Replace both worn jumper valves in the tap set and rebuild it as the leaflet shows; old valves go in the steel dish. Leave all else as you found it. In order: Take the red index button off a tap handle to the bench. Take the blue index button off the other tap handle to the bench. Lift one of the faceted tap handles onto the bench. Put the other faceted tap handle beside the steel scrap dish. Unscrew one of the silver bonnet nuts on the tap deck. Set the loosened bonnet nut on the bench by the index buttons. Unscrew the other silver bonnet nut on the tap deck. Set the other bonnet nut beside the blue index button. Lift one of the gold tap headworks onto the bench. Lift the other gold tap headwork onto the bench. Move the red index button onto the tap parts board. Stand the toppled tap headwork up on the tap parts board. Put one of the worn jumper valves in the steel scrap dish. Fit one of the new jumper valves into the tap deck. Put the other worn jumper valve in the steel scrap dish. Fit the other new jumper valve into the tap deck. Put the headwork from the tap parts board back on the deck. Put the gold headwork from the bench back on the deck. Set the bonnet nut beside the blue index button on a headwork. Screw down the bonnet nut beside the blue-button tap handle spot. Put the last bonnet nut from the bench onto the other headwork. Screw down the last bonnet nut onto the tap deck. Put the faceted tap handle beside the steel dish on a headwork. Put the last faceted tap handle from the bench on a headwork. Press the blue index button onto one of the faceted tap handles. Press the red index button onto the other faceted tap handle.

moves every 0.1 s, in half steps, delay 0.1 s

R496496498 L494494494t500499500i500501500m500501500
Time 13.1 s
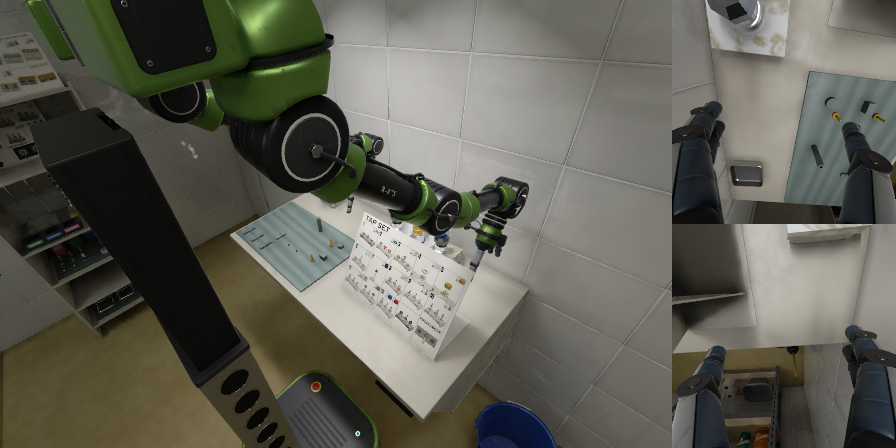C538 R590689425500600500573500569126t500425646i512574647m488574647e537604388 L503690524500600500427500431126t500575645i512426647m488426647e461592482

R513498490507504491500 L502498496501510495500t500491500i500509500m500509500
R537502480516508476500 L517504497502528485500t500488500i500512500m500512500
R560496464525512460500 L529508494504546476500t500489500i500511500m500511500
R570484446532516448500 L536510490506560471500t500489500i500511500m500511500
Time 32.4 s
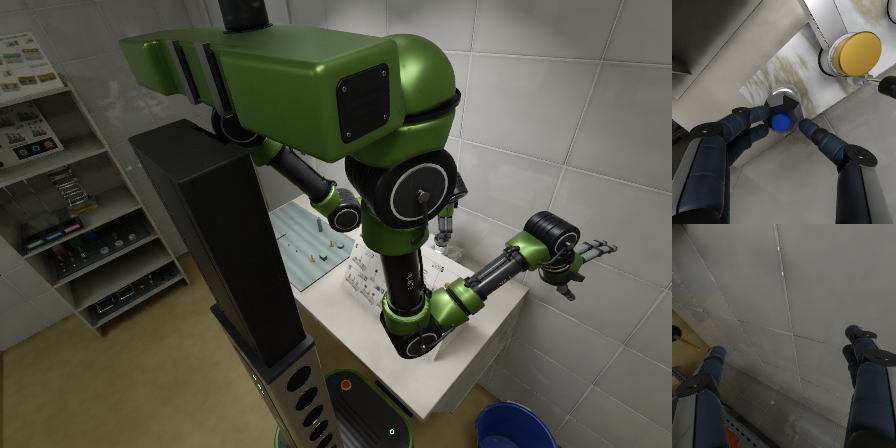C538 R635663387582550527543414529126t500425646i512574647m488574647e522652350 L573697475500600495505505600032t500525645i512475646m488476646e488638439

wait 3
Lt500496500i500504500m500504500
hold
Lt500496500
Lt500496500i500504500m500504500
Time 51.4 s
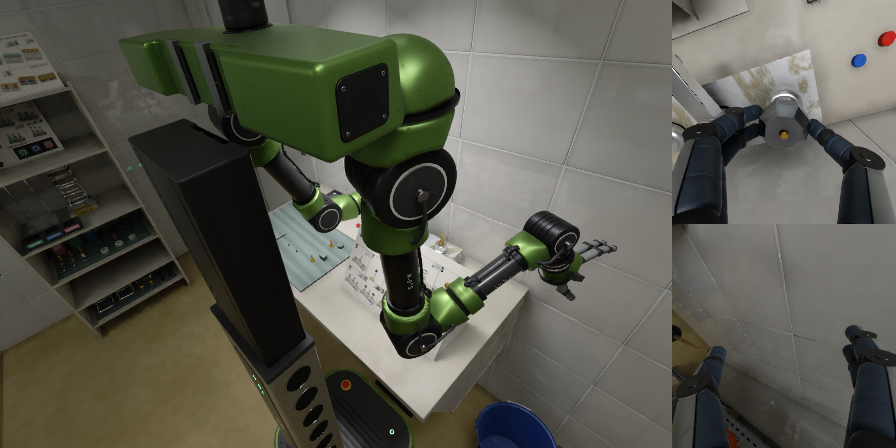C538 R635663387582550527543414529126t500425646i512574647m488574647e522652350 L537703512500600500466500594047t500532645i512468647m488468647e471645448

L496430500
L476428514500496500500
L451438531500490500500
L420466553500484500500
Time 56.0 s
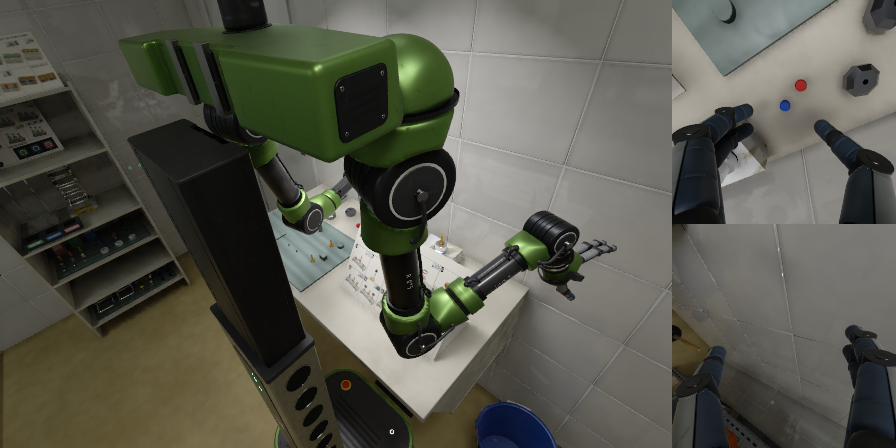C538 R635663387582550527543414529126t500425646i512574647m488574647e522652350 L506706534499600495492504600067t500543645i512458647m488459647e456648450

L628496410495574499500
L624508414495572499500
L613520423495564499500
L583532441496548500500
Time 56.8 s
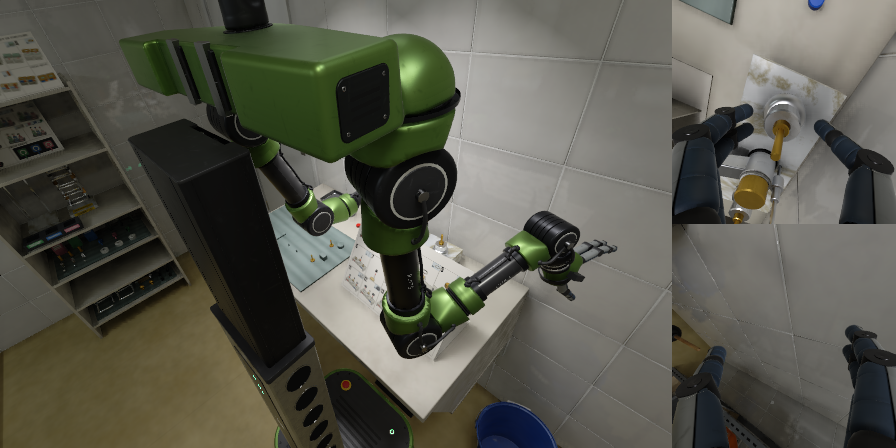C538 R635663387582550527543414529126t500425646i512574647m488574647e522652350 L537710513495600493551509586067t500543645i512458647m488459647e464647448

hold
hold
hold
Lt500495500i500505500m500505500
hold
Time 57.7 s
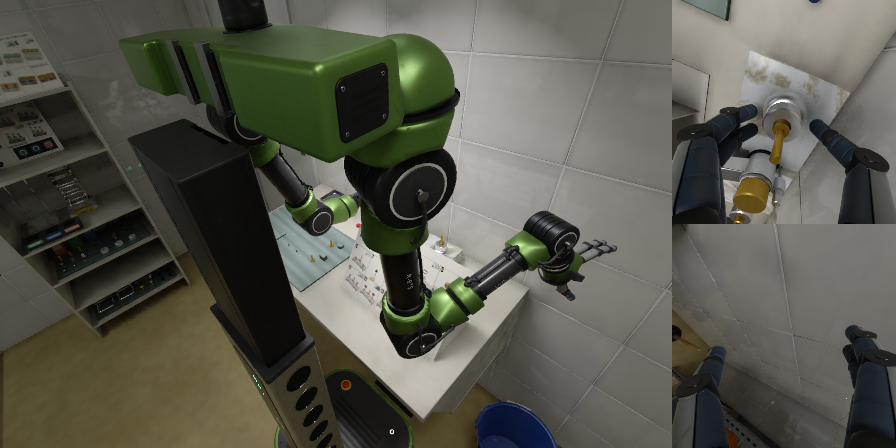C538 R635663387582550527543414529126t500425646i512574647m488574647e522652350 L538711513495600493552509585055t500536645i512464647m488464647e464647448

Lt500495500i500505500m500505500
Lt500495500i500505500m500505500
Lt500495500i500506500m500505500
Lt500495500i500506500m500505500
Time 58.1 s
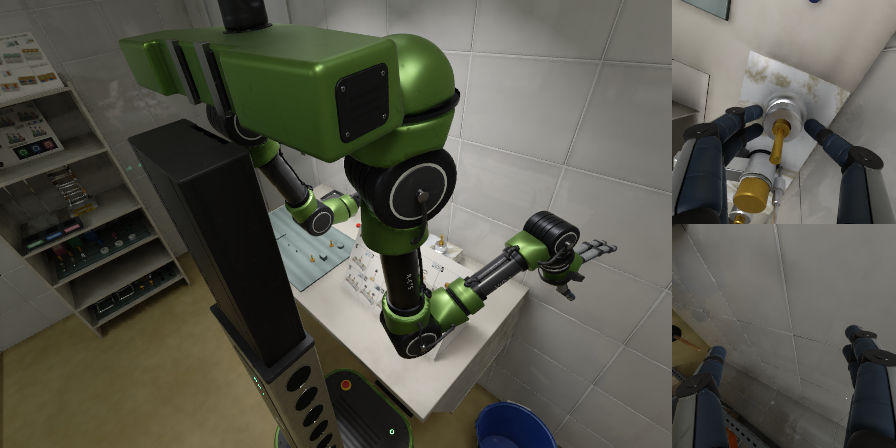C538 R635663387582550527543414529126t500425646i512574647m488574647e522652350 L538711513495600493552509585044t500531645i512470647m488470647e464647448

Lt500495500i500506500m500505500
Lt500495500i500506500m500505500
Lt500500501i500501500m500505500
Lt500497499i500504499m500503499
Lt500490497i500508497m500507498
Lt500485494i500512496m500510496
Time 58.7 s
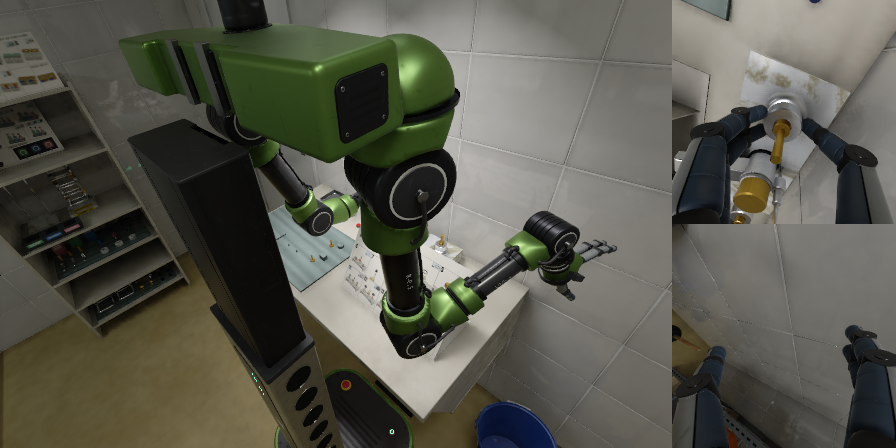C538 R635663387582550527543414529126t500425646i512574647m488574647e522652350 L538711513495600493552509585035t500527646i512474647m488475647e464647448

L498500501500488500500t500488496i500510497m500508497
L498498501500468500500m500509498
L496496500500440500500
L496496500500410500500t500488497i500512497m500511498
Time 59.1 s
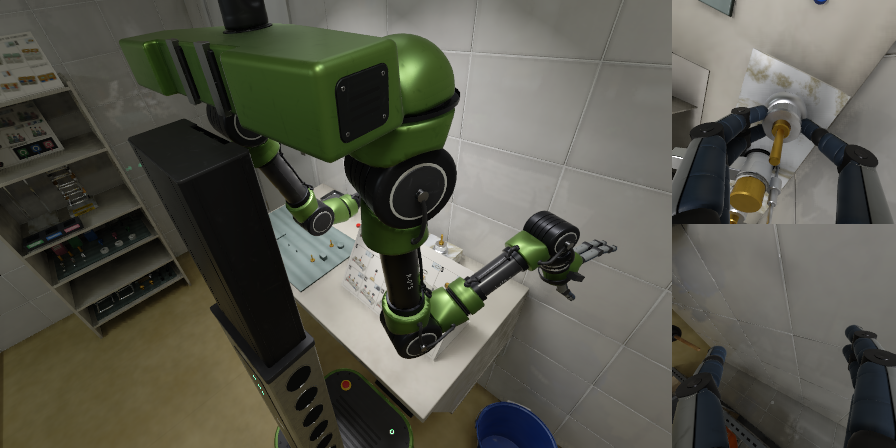C538 R635663387582550527543414529126t500425646i512574647m488574647e522652350 L538711513496600492545509589033t500525645i512475647m488475646e464647448

L495498499500388500500t500487496m500511497
L496498500500374500500t500486496
L495498499500366500500t500485496i500512497m500511497
L495496499501362502500t500484495i500513496m500512496
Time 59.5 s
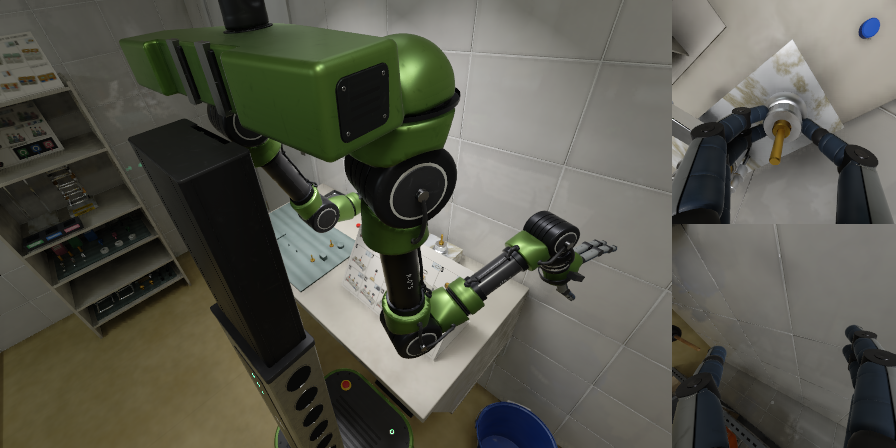C538 R635663387582550527543414529126t500425646i512574647m488574647e522652350 L537711513501600490489510599033t500525645i512475647m488476647e468645449

L496498498501362502500
L496498498501362502500
L496496498501372502500
L496496498501390502500
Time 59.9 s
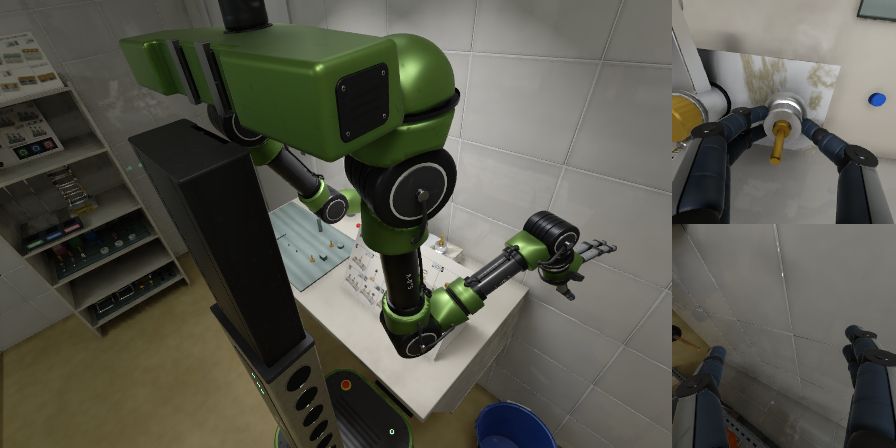C538 R635663387582550527543414529126t500425646i512574647m488574647e521652350 L537711513507600494425510566032t500525645i512476646m488476646e476641454

L496496498499418503500
hold
L497498499498476501500
hold
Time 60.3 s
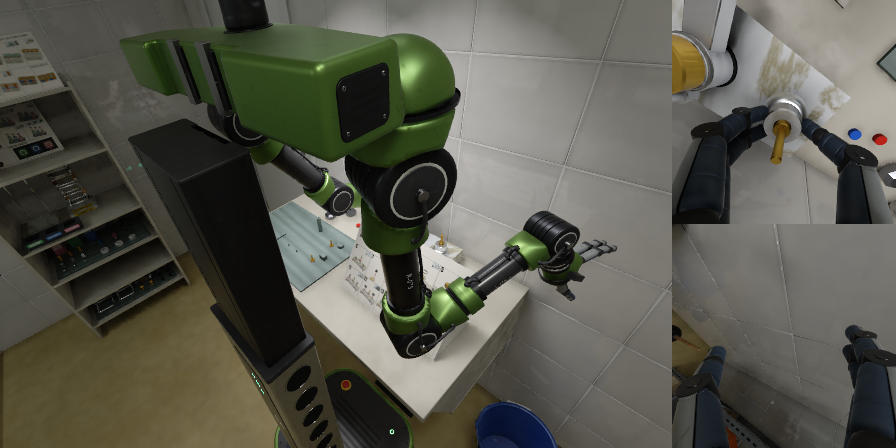C538 R635663387582550527543414529126t500425646i512574647m488574647e521652350 L537711513508600498405508529032t500525645i512476646m488476646e480637458

hold
hold
hold
L497498499500506500500t500492498i500507499m500506499
L497498499502512499500t500501500i500501500m500501500
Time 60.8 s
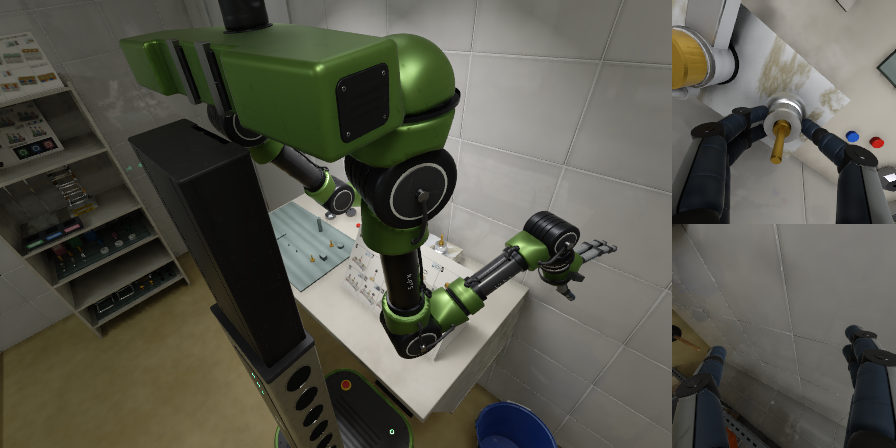C538 R635663387582550527543414529126t500425646i512574647m488574647e521652350 L537711513508600497404509527032t500525645i512476646m488476646e481637459

L497500499502528499500t500502500i500499500m500499500
L500500500500548500500t500503500i500498500m500497500
L498500501500576500500t500503500i500496500m500496500
L498500501500600500500t500505500i500495500m500494500
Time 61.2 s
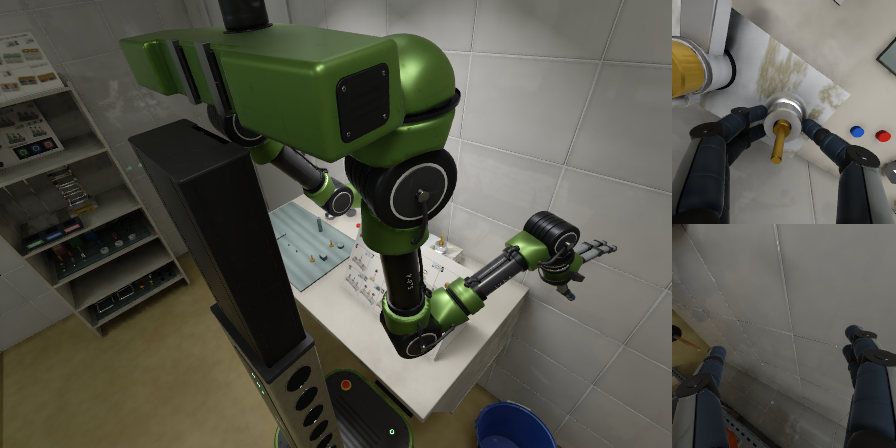C538 R635663387582550527543414529126t500425646i512574647m488574647e521652350 L537711513508600497408509538037t500528645i512474647m488474647e480638458

L498498501500618500500t500505500
L498498501502628499500t500503501m500497500
L500498500502632499500
L500498500502632499500
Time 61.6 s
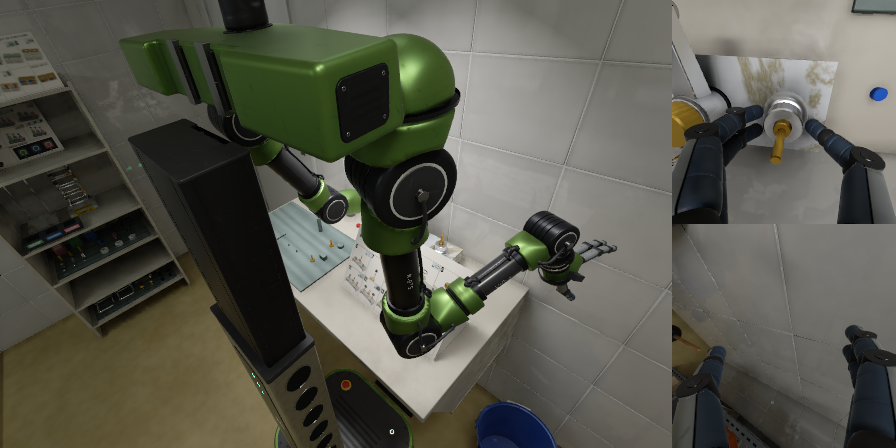C538 R635663387582550527543414529126t500425646i512574647m488574647e521652350 L537711513505600492443510582047t500533645i512469647m488469647e475642453

L500498500502634499500t500499500
L498498501502630499500
L499498503503616498500
L499496503503594498500
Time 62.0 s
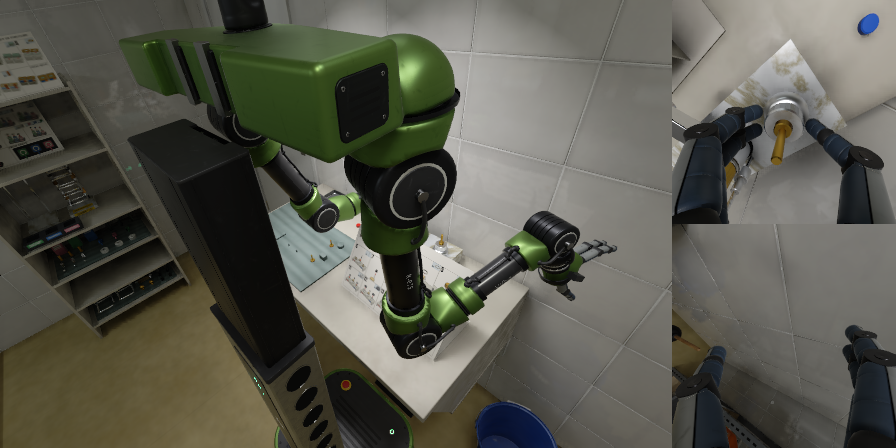C538 R635663387582550527543414529126t500425646i512574647m488574647e522652350 L537711513498599490511510599047t500533646i512469647m488469647e468645449

L499498503503562498500
hold
hold
hold
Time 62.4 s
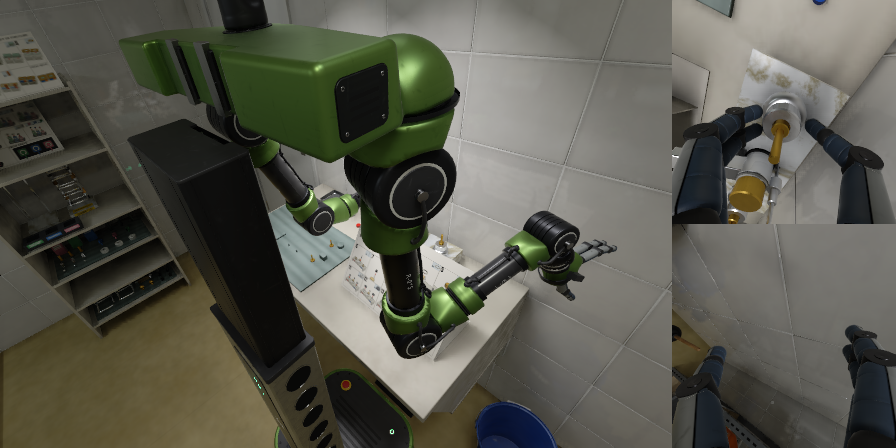C538 R635663387582550527543414529126t500425646i512574647m488574647e522652350 L538711513495600493549509587047t500532646i512469647m488469647e464647448

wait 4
L498498497
hold
hold
L496498498500502500500
hold
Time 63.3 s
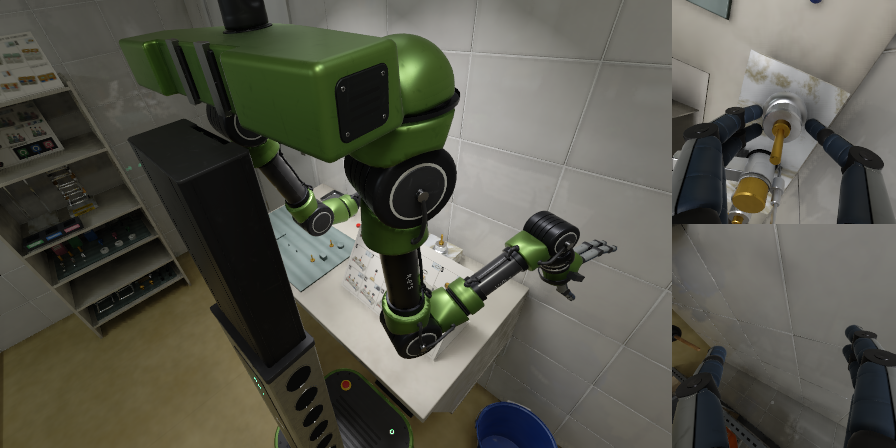C538 R635663387582550527543414529126t500425646i512574647m488574647e522652350 L538711513495600493551509586047t500532646i512469647m488469647e464647448

L497500499
hold
hold
Lt500494500i500506500m500505500
hold
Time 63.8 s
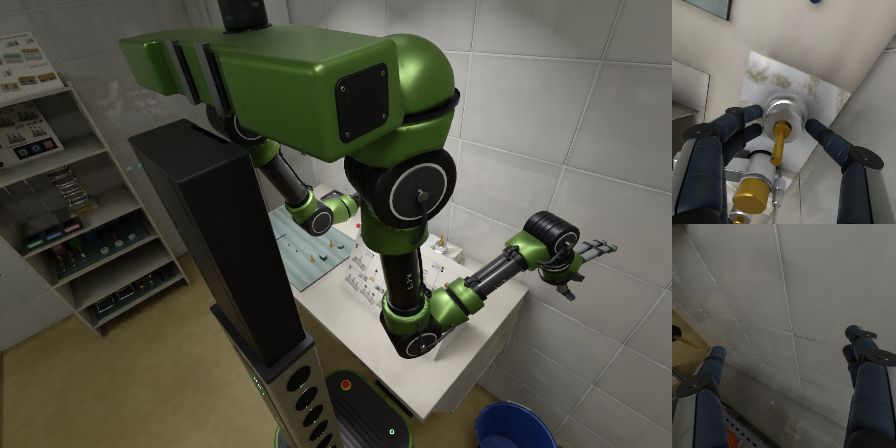C538 R635663387582550527543414529126t500425646i512574647m488574647e522652350 L537711513495600493552509585047t500532646i512469647m488469647e464647448

Lt500494500m500505500
Lt500494500i500506500m500505500
Lt500500499i500501500m500505500
Lt500496499i500503499m500502500
Lt500490497i500508498m500506498
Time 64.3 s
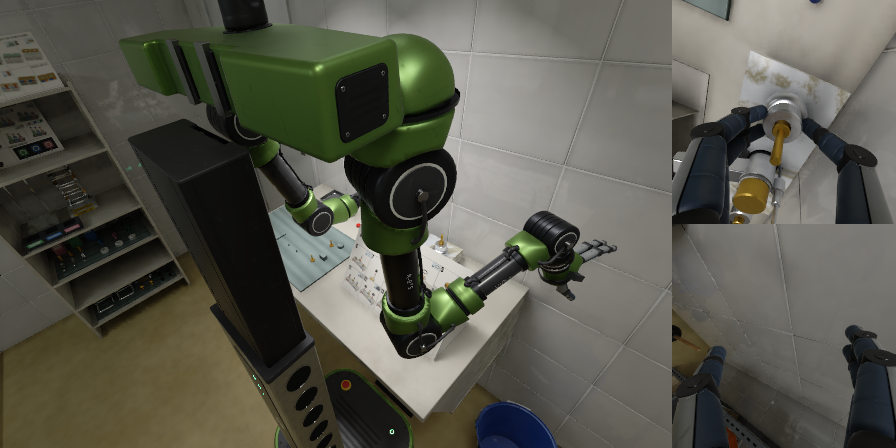C538 R635663387582550527543414529126t500425646i512574647m488574647e522652350 L537711513495600493552509585037t500528646i512474647m488474647e464647448

Lt500483495i500512496m500510497
L500496500500488500500t500482494i500513496m500512496
L500496500499468498500t500482494i500513496m500512496
L498494501499440498500i500513496
L498494501500412500500m500513496
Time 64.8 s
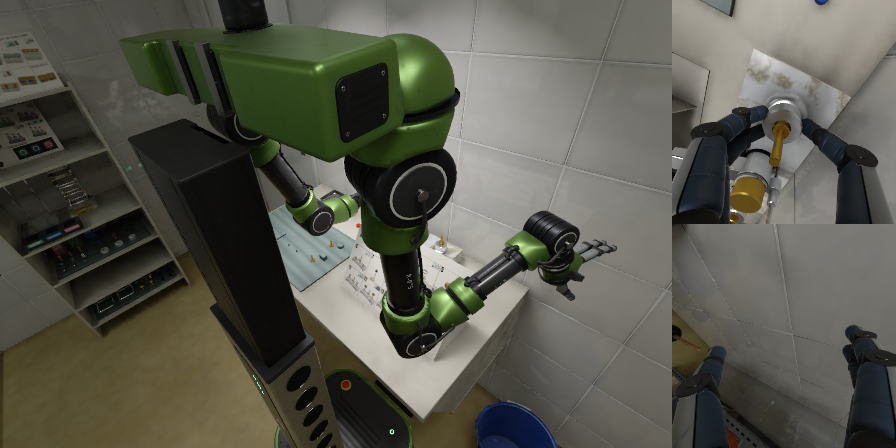C538 R635663387582550527543414529126t500425646i512574647m488574647e522652350 L537711513496600492544509589034t500525645i512475647m488474646e464647448

L497494499500388500500
L497494499501374502500
L497494499501366502500
L497494499501364502500
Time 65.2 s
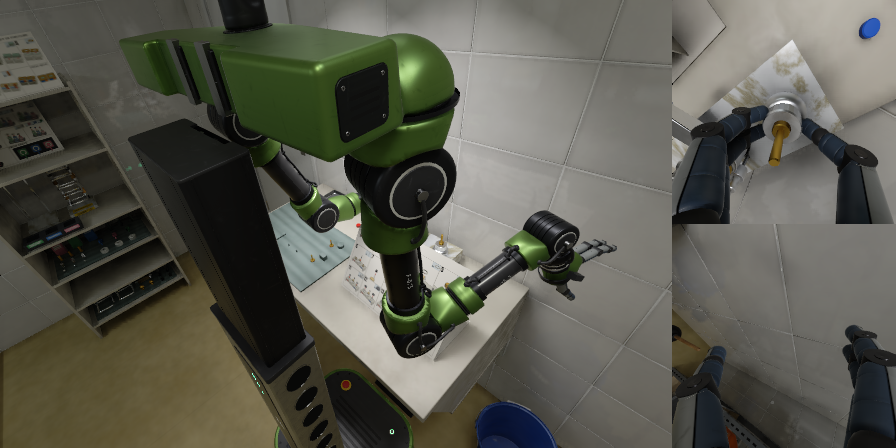C538 R635663387582550527543414529126t500425646i512574647m488574647e522652350 L537711513501600490489510599033t500526645i512475647m488475646e468645449

L497494499501362502500
L498494497501362502500
L498494497501372502500
L499494498501388502500
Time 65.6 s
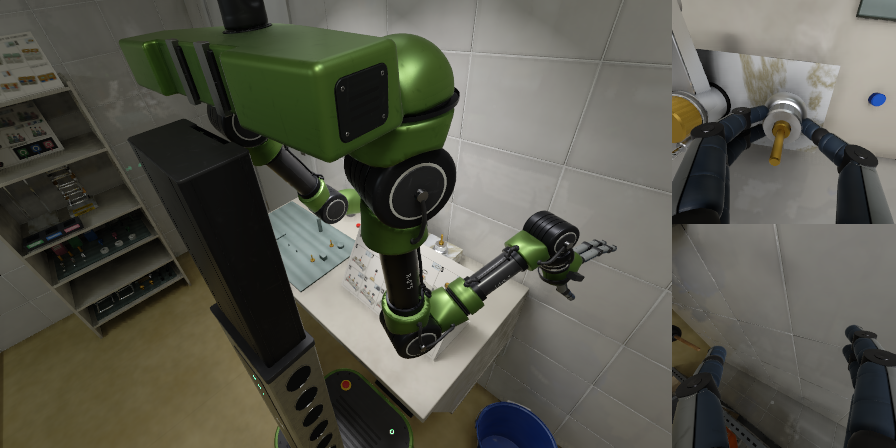C538 R635663387582550527543414529126t500425646i512574647m488574647e521652350 L537711513507600494426510566033t500526645i512475647m488475646e476641454

L499494498499418503500
L499494498498450501500
hold
hold
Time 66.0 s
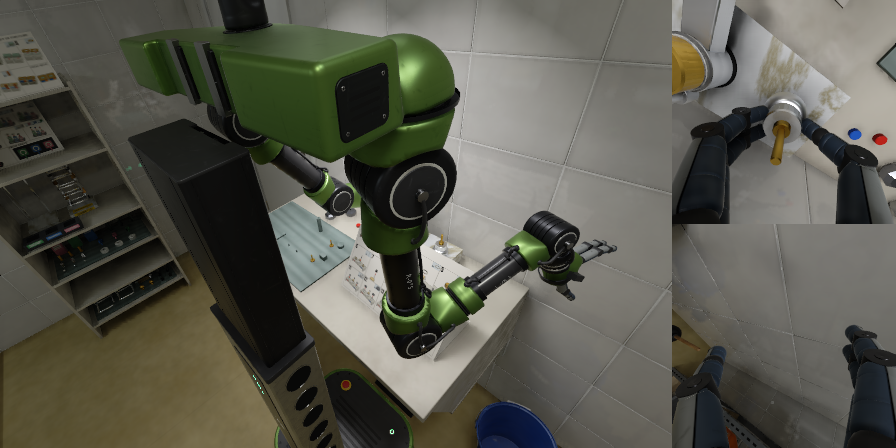C538 R635663387582550527543414529126t500425646i512574647m488574647e521652350 L537711513508600498405508529033t500526645i512475647m488475646e481637458

hold
hold
hold
L500496500500504500500t500492498i500507499m500506499
L500496500500512500500t500499500i500501500m500501500
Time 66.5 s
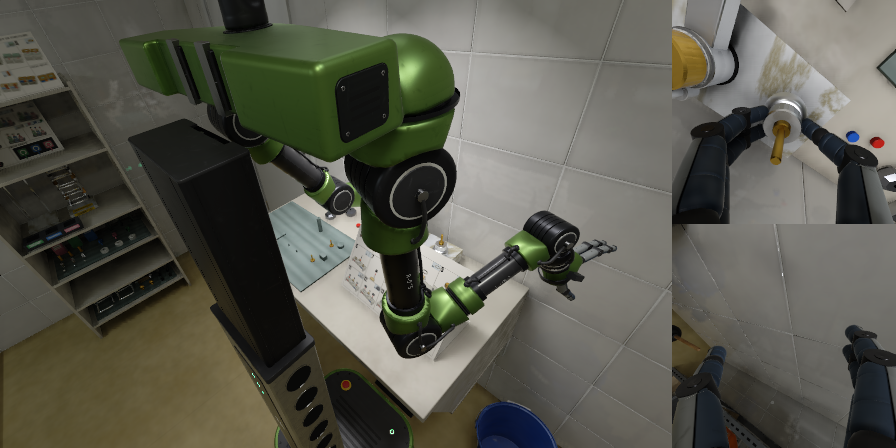C538 R635663387582550527543414529126t500425646i512574647m488574647e521652350 L537711513508600497404509527033t500526645i512475647m488475646e481637459

L500496500500528500500t500502500i500499500m500498500
L500498500500548500500t500502500i500497500m500497500
L500498500499576498500t500503500i500496500m500496500
L498500501499600498500t500504500i500495500m500496500
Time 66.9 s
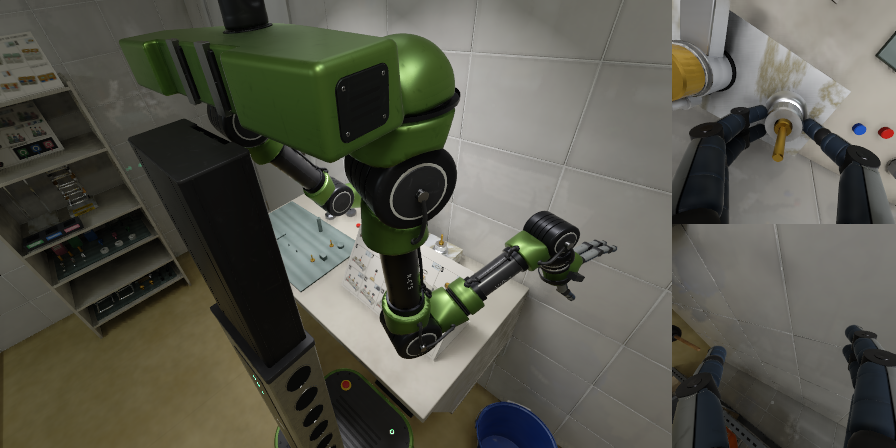C538 R635663387582550527543414529126t500425646i512574647m488574647e521652350 L537711513508600496410509542039t500529646i512473647m488473647e480637458

L498500501502618499500t500504500m500497500
L498500501502628499500
L498498501502632499500t500501500
L498498501502632499500m500499500
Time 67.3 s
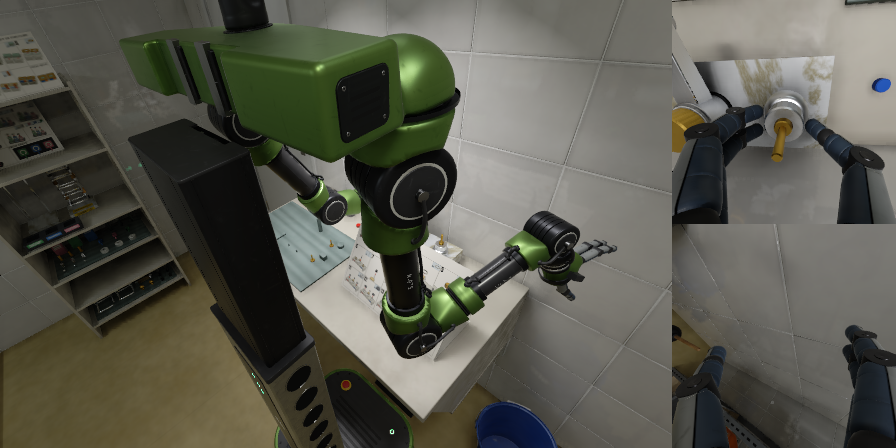C538 R635663387582550527543414529126t500425646i512574647m488574647e522652350 L538711513505599491451510586046t500533645i512469647m488469647e475641453

L498498501503634498500
L498498501503630498500
L500498500503616498500
L500498500503594498500
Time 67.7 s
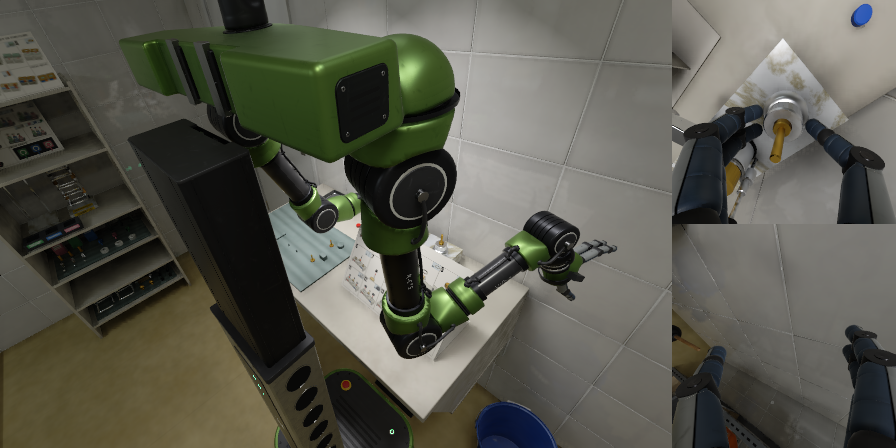C538 R635663387582550527543414529126t500425646i512574647m488574647e522652350 L538711513498599490519510598047t500533645i512469647m488469647e468645449

L498498501503562498500
L498498501502534499500
hold
hold
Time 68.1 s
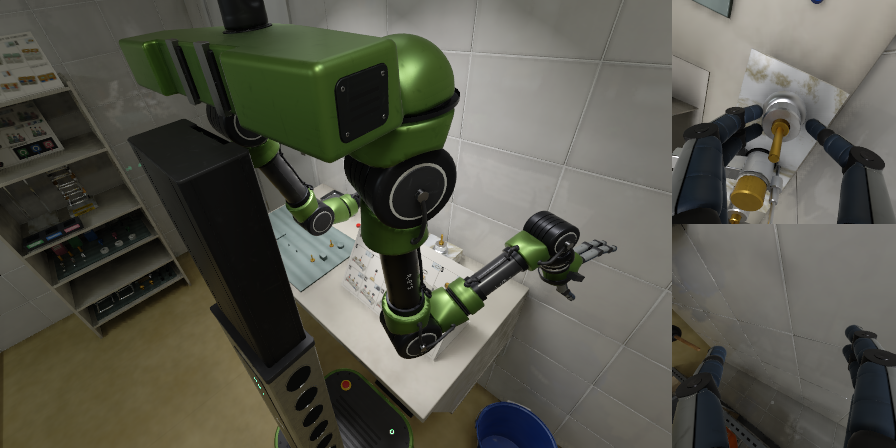C538 R635663387582550527543414529126t500425646i512574647m488574647e522652350 L538711513495600492550509586047t500533645i512469647m488469647e464647448

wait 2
Lt500496500i500505500m500504500
Lt500495500i500506500m500505500
Lt500495500m500505500
Lt500495500i500502500m500505500
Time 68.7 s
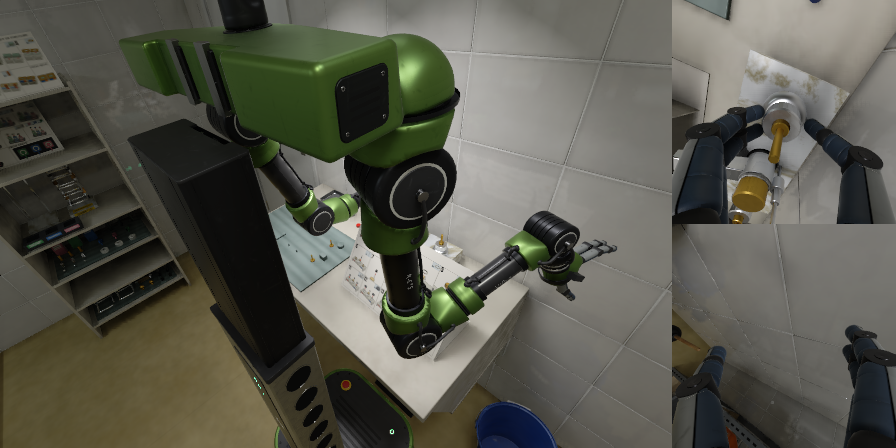C538 R635663387582550527543414529126t500425646i512574647m488574647e522652350 L538711513495600492551509585042t500530646i512472647m488471647e464647448

Lt500495500i500500499m500505500
Lt500495500m500501500
Lt500497499i500504499m500503499
Lt500492497i500510498m500508498
Lt500486495i500515497m500513496
